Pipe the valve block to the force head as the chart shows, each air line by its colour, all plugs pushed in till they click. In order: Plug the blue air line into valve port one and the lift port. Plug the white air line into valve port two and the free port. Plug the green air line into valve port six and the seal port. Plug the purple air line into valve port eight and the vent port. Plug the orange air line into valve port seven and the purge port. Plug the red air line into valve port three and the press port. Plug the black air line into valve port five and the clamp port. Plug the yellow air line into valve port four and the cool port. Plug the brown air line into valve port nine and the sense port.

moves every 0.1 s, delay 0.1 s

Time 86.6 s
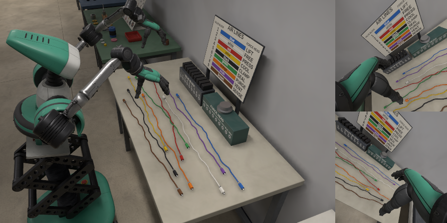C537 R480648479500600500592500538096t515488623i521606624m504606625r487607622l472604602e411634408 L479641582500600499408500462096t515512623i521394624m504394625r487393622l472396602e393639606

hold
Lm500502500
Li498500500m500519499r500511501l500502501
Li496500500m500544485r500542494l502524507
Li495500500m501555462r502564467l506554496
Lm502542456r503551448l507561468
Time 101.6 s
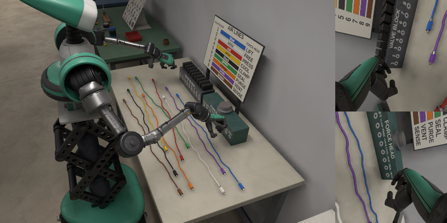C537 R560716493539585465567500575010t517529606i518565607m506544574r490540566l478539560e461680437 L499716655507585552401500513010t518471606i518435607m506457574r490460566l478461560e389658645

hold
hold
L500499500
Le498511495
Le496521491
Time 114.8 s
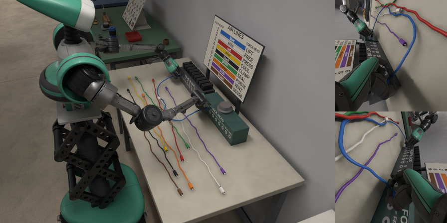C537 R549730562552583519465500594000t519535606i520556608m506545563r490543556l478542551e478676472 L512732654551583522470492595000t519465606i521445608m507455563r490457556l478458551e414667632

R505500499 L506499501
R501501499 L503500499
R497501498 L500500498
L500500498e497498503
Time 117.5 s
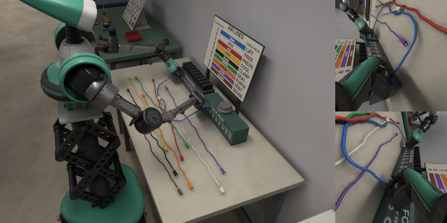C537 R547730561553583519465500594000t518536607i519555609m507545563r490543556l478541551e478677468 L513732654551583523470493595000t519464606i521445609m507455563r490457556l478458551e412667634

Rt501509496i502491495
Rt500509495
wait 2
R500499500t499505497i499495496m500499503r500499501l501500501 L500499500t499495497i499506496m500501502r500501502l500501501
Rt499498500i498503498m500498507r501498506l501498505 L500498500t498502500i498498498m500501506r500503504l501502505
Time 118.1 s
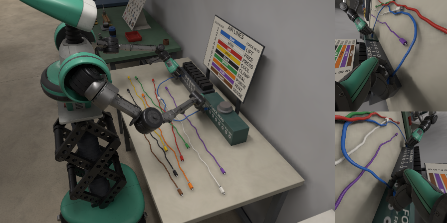C537 R548730561553583519465500594000t519536607i521555609m507545563r489543556l477542551e478676468 L513732654551583523469493595000t519464606i521445609m507455563r490457556l478458551e412667634

R499498500t499493501i498509499m500499507r500499506 L500497500t498506501i498491499m500501510r500502506l501503506
R499497500t500492502i499510500m500500506r500499504 L500496500t499507501i498490499m500501509l501502506
R497493499t500494501i498508501m500500506r500500502l500500502 L497492499t499508502m500501504r500500503
R494488497500501499500t500498499i499503500r500500502l500500502e502496488 L492488498499499499500t499505500i499497500m500500502r500500502
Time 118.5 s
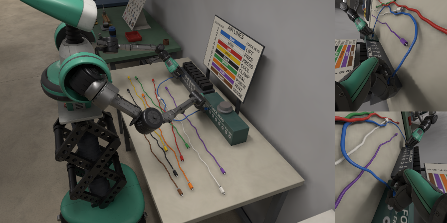C537 R547729561553583519466500594009t518529608i518564608m507544571r490541562l478540556e478676467 L513731654552583523469493595009t518470607i518436608m507457573r490460562l479461557e410666635

R484485491500506498500r500500502 L481486494498495496500t500501499r500500502l500500502
R475485483500511497500r500500502l500500502 L470487488497490493500t500499499r500500502
R478489469501515497500l501500501 L470491482497486493500r500500502
R490494456501517497500r500499501 L476495478498483494500t500499500e456487514
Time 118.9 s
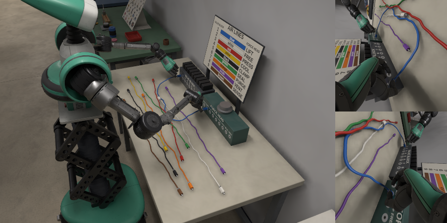C537 R540723556557581514475501597011t518529606i518565608m507543574r490541564l478540558e474676453 L505726651554580527460497591012t517472606i517434608m507457574r490460565l478461559e391666641

R502500450500518498500r500499501l501499501 L485500477500482496500
R507503450500518498500 L490502478501483497500
R508503453500517498500 L493503479500484498500
R506502456500515499500 L493502480500485498500e489509496
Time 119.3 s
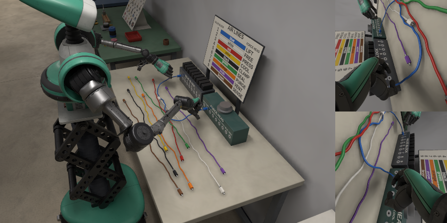C537 R540723537561579501498500600011t518529606i518565608m507543574r490540566l479539559e468676442 L499725643551577539440499580011t517472607i517434608m507457574r490460566l478461560e383661644

R506501456499515499500 L493502480501485498500e488524488
R507501451499517498500 L493502480502483498500e488533482
R507502447499518498500 L493502480502481498500e490536477
R507502445499518498500 L493502480502480498500
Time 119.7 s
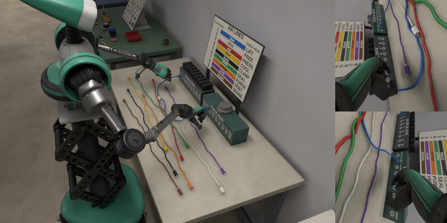C537 R544724515561578486524499597011t518529606i518565608m507543574r490540566l479539559e459674429 L496726634542575552422500562011t517471607i517434608m507457574r490460566l478461560e377672638

R508502445499519498500 L493502480503480499500
R508502445499519498500 L492502479503480499500
R508502446498519498500 L492502479502480500500
R507502446498519499500 L492503479501479500500
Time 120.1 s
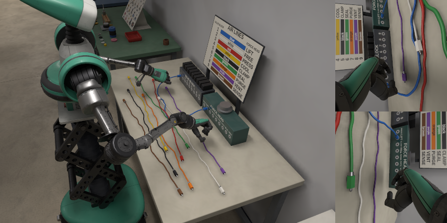C537 R547724491557577469549499587011t518529606i518565608m507543574r490540566l479539560e453671421 L492727626527572564408501538011t517471607i517434608m507457574r490460566l478461560e376686625

R507502445498519499500 L492504478500480501500
R508502445498519498500 L492504478498480501500
R508502445498519499500 L493504478496481501500
R507503446499519500500 L493505479495481501500
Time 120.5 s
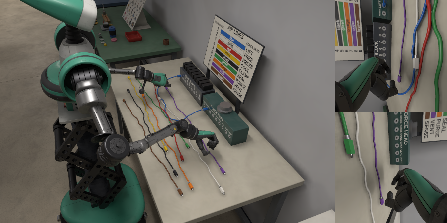C537 R550726467547575454570500571011t518529606i518565608m507543574r490540566l479539560e449668417 L488729617508574567401501510011t517471607i517434608m507457574r490460566l478461560e380696612

R507503447501518501500 L493505480493482501500
R507505449504518502500 L493505480492483500500
R506506452507517504500 L493504481491483500500
R505507459509514505500 L493504482492484499500e508507479
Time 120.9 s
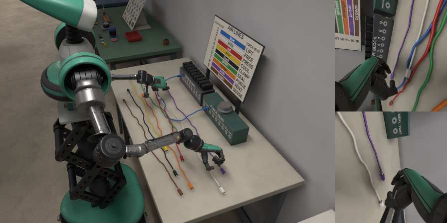C537 R553728445532578447587499550011t518529606i518565608m507543574r490540566l479539560e447665415 L484731608491581559401501484011t517471607i517434608m507457574r490460566l478461560e384701600

R505506466509511504500 L494503485493486499500
R503504476507508503500 L496503488494489499500
R502502485505506502500 L497502493496493499500
R501501493 L498501497
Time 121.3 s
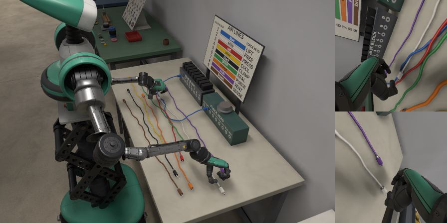C537 R554731432519586453593499537011t518529606i518565608m507543574r490540566l479539560e448663414 L481733602483586548406500466011t517471607i517434608m507457574r490460566l478461560e386702594

hold
hold
hold
hold
L506499491500498500500t500504500i500496500
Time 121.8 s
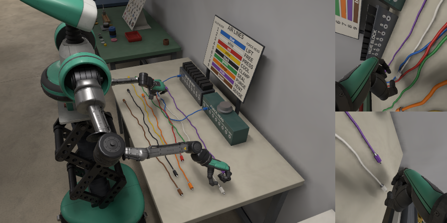C537 R554731431518586453594499535011t518529606i518565608m507543574r490540566l479539560e448664414 L481733601483586547406500465011t517471607i517434608m507457574r490460566l478461560e386702594

L512499480500496500500e521500493
L520499469500494500500e536496496
L525500462500492500500e543493490
L528499457499491500500e545492474
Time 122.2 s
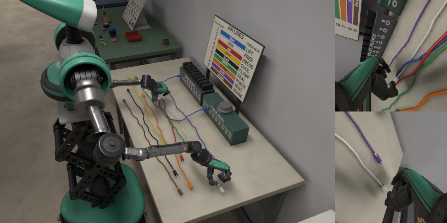C537 R554731431518586453594499535011t518529606i518565608m507543574r490540566l479539560e448664414 L486733594480586546408500460016t517475606i517431608m507457574r490460566l478461560e394702592

L528499454499491500500e543490465
L528499455499492500500e545485471
L526500458500493500500t500497500i500503500e545479480
R500499500 L520504469500494500500t500495500i500505500e536480487
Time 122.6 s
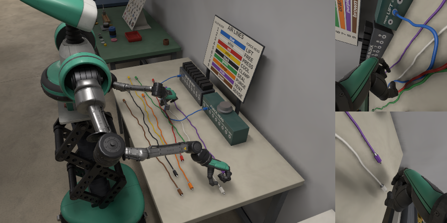C537 R554731431518586453594499535011t518529606i518565608m507543574r490540566l479539560e448664414 L499733573474587543415500448017t517475607i517431608m507457574r490460566l478461560e418695579

L513509479499496500500i500505500e524484491
L506515490499498500500t500499499i500502499e513491497
L502517496t500501500i500501500e507495503
L500518500t500502500i500501500e505497506
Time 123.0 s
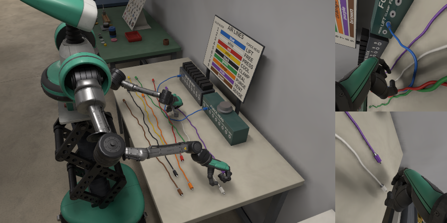C537 R555731431518586453594499535011t518529606i518565608m507543574r490540566l479539560e448664414 L504737566471586541418500443010t517471606i518435607m507457574r490460566l478461560e425690577

L500516500t500498499i501505499m500500499r500500499l501500499e505497506
L500510500t500499500i500501500m499500500r500500501l501500500e503498504
Lt501495499i501503499m500500499r500500499l500500499
Lt502499501i499498501m500500501r500500501l500500501
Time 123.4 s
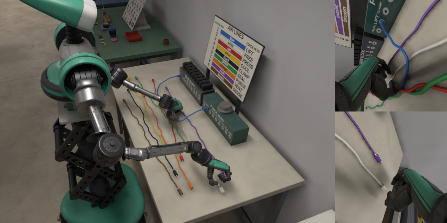C537 R554731431518586453594499535011t518529606i518565608m507543574r490540566l479539560e448664414 L504742565471587541418500443009t515471606i518438607m506457574r490460566l479461559e427689579

hold
Lt503499501
Li500499500
Lt503500500l500500499
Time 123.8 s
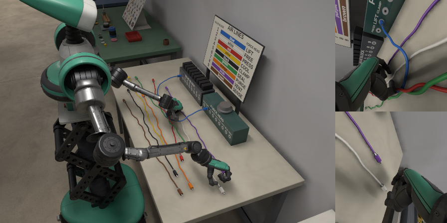C537 R554731431518586453594499535011t518529606i518565608m507543574r490540566l479539560e448664414 L504742565471587541418499443008t516470607i518436608m506457574r490460566l479461560e427689579

L499502501t503500500
Lt501495500i500505500
hold
Li501505500
Li500505500
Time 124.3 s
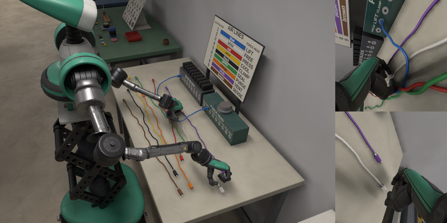C537 R554731431518586453594499535011t518529606i518565608m507543574r490540566l479539560e448664414 L504742565471587541418500443003t517466607i518440608m506457574r490460566l479461559e427689579

Li500505500
Lt500498500
Lt500497500i500505500
Li501504500
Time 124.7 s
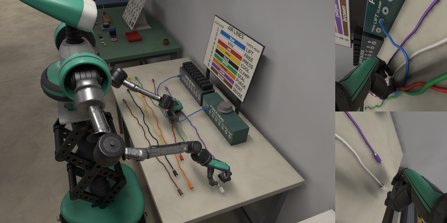C537 R554731431518586453594499535011t518529606i518565608m507543574r490540566l479539560e448664414 L504742565472587541418500443000t517464607i519445607m506457574r490460566l479461559e427689579

R500500500 Lt501497500i501504500
Lt501497500i501504500
Lt500495499
Lt500500499i500505499
Lt501497498i500502499
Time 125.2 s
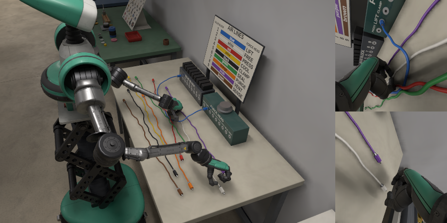C537 R554731431518586453594499535011t518529606i518565608m507543574r490540566l479539560e448664414 L504742565472587541418500443000t517463608i520448608m506457574r490460566l479461559e427689579

Lt501494496i500505497m500500498r500500498l500499499
Lt502490495i502507495m500500497r500500497l501500497
Lt502489494i502508495m500500497l501499497
Lt501489495m500500497r500500497
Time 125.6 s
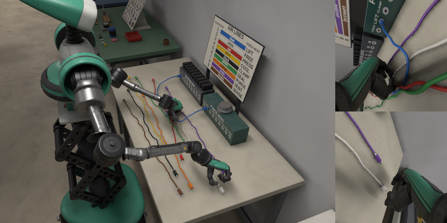C537 R554731431518586453594499535011t518529606i518565608m507543574r490540566l479539560e448664414 L504742566472587541418500443000t518463607i521449607m507457572r490460564l479461557e427689579

Lm500500497r500500497l501500498
Lm500500497l500500498
Lm500500497r500500497l500500498
Lm500500497l500500498
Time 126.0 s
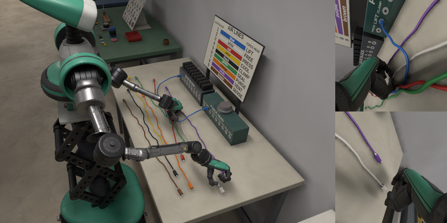C537 R554731431518586453594499535011t518529606i518565608m507543574r490540566l479539560e448664414 L504742565472587541418500443000t517463607i519448608m507456569r490460561l479460555e427689579

Lm500500497r500499497l500499498
Lm500500497l500499498
L501498502m500500497r500499498l500499498
L505490503m500499498r500499498e507494507
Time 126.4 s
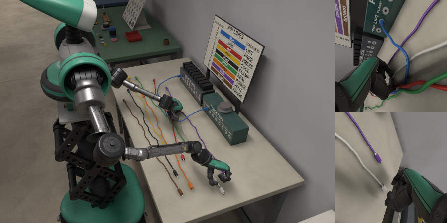C537 R554731431518586453594499535011t518529606i518565608m507543574r490540566l479539560e448664414 L504742565472587541418500443000t517463607i519448608m507456565r490459558l479459552e427689579

L513487507t502491495i502507496l500499499e515486510
L523492513i501507496m500499499r499499499e522479507
L530498516t501495497i500504498r499499499e525475502
L532500517t500494497i499505497r500499500e525473498
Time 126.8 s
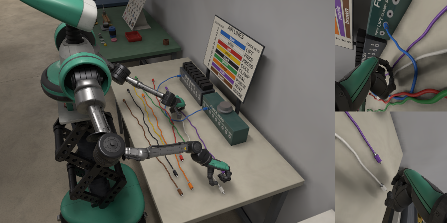C537 R554731431518586453594499535011t518529606i518565608m507543574r490540566l479539560e448664414 L511739569471586541418500443000t517463607i520448608m507455563r490458556l478458551e435681581

L526503514t501493496r500499500e520477495
L516508508t501492496i501506496e513484493
L507509504t501491495i501507495e506492495
Li501508495
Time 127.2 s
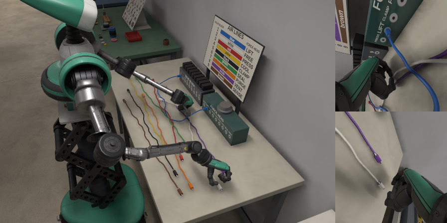C537 R555731431518586453594499535011t518529606i518565608m507543574r490540566l479539560e448664414 L520741574471586541418500443000t517463607i520448608m507455563r490457556l478458551e441674579

Li501507496
Lt501494497i500505498
Lm500500501
Li501504497r500500501l500500501
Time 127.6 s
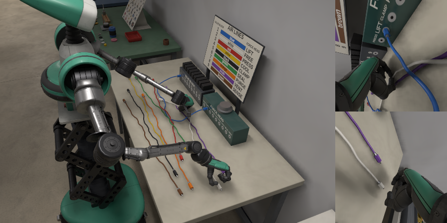C537 R554731431518586453594499535011t518529606i518565608m507543574r490540566l479539560e448664414 L520742574472587541418500443000t517463608i519448608m507455563r490457556l478458551e441674579

Lm500500502
L500501500
Li501505497
hold
hold
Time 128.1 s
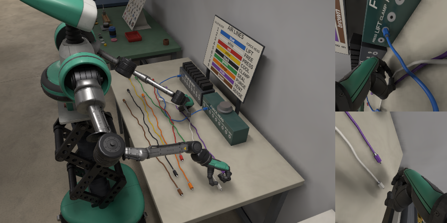C537 R554731431518586453594499535011t518529606i518565608m507543574r490540566l479539560e448664414 L520742574472587541418500443000t517463607i519448608m507455564r490457557l478458552e441674579

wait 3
Ll501501501
Lt501498498i500500499m500500502r500501502l501501502
Lt501507500i499489500
Lt500513499i498482499m500500505r500501505l501502505
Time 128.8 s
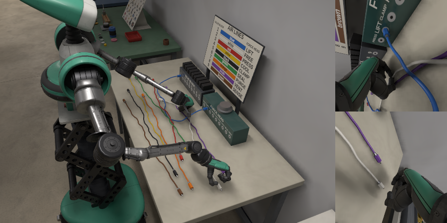C537 R554731431518586453594499535011t518529606i518565608m507543574r490540566l479539560e448664414 L520742574472587541418500443000t517464607i519446608m507455566r490458559l479459553e441674579

Lt500515500i498482500r500501503l500501504
L499499500t500514501m499500506
Lt500510499m499501505r500500502l500500502
Lt500506499r500500502
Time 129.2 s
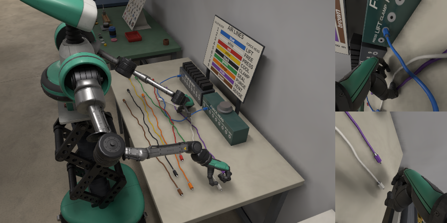C537 R554731431518586453594499535011t518529606i518565608m507543574r490540566l479539560e448664414 L520742574472587541418500443024t517481607i517428608m506456572r490459562l478460558e441674579

Lt500499499r500500502l500500502
Lt500497500r500500502e503496502
hold
L500499501t500498500r500501501l501500500
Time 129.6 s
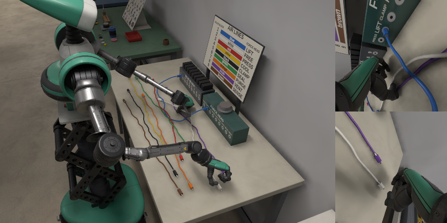C537 R554731431518586453594499535011t518529606i518565608m507543574r490540566l479539560e448664414 L520742574472587541418500443023t517480606i517428608m506456574r490459565l478460559e442673580

Lt500498500r500501501e503496502
L500498500
L500497501
L500490500e504494508
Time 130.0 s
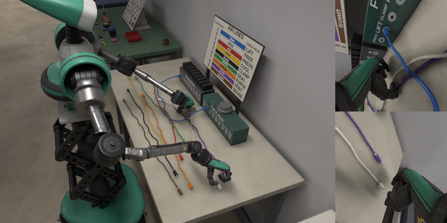C537 R554731431518586453594499535011t518529606i518565608m507543574r490540566l479539560e448664414 L520741574472587541418500443021t517478606i517428608m506456574r490460566l479461559e442672581

L498484502t500498500i500502500e505491516
L489483511500501500500t500496500i500505500e498496533
L476487523500502501500e488503549
L467492532500503501500t501497500i501505500
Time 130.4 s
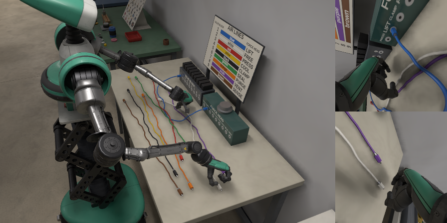C537 R555731431518586453594499535011t518529606i518565608m507543574r490540566l479539560e448664414 L516735579473587542417501444016t517475606i517432608m506456574r490460566l479461559e441670594

L463497535500503501500
L461499536500503501500t500498500
L462499536500503501500t500498500
L464499534500503501500t500501500e469496543
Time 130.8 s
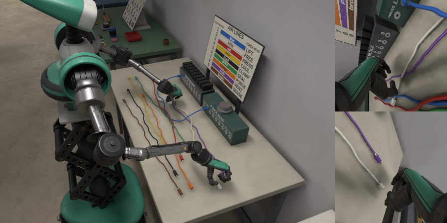C537 R554731431518586453594499535011t518529606i518565608m507543574r490540566l479539560e448664414 L500734593475587543414500449012t517472606i518434608m506457574r490460566l479461559e429672615

L468499531500503501500t500499499i500504499m500500499r500500499e471493537
L475499525500502501500t500501500i500501500m500500501r499500500
L483500517500501501500t500497499i500503499m500500499r500500499
L491500508t500499500i500499500m500500501r500500501
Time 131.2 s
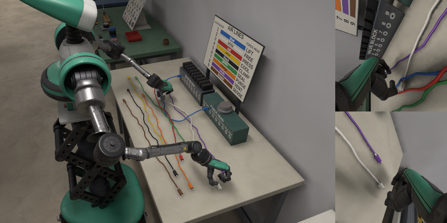C537 R554731431518586453594499535011t518529606i518565608m507543574r490540566l479539560e448664414 L489733604476587544412500452011t517472606i518436607m506457574r490460566l479461559e418670627

hold
L500499501500500500500t500500501
hold
hold
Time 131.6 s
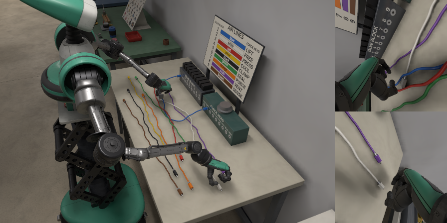C537 R554731431518586453594499535011t518529606i518565608m507543574r490540566l479539560e448664414 L489733604476587544412500452010t517471606i518435607m506457574r490460566l479461559e418670628

L500500500
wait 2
L503500496500496500500t500504500i499496500
L506500493500492500500
L510500488500488500500
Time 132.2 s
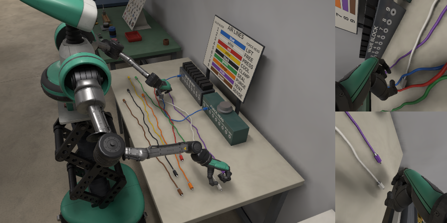C537 R554731431518586453594499535011t518529606i518565608m507543574r490540566l479539560e448664414 L489733603474587543414500449013t517473607i517433608m506457574r490460566l479461559e420671625

L513499485500484500500
L515499482500482500500
L514500482501482500500t500497500i500503500
L512502485501485500500t500499500i500501500
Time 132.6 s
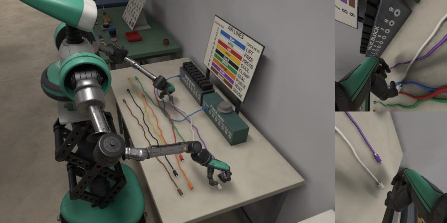C537 R554731431518586453594499535011t518529606i518565608m507543574r490540566l479539560e448664414 L495734597465587535428499430016t517475607i517431608m506457574r490460566l479461559e429674613

L509506489500488500500t500496499i501503499m500500499r500500498l500500499
L505512494500493499500t500497500i500503500m501500500r500500499l500501500
L502517497500497499500t500498499i500503499
L501519499t500501500i500501500m500500501r500500501l500500501e501502493
